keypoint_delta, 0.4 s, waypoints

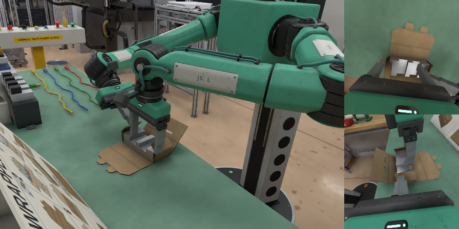R -100 365 705, 56 59 -58, -72 0 -69, 0. L -51 362 603, -6 100 6, -69 -9 72, 89. Camera 416, 2 43 90, 100 -5 0

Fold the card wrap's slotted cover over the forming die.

R511496488499500501499500501 L496498505503500497497500504
